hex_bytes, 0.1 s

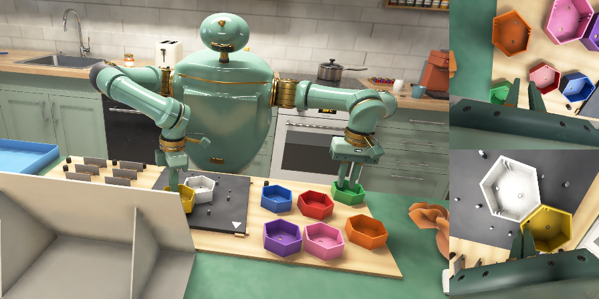R -113 467 735, 0 100 0, 39 0 -92, 2. L 352 414 717, 0 100 1, -99 0 12, 18. Base. Camera 531, 3 42 91, 100 -6 0

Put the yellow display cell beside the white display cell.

8017FC82A800800800FFF800800800800800800D54800800800
